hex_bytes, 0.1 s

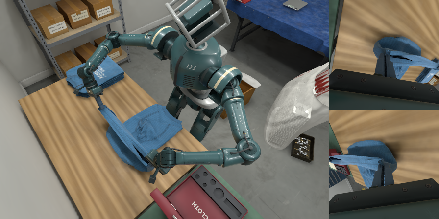R -357 929 724, 30 84 -45, -60 53 60, 4. L -60 931 384, -36 90 26, -72 -44 54, 2. Base. Camera 1871, 0 80 60, 100 0 0

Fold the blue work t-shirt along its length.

84F833853802827801F1E8587EB85880381A7C4FFF800800800
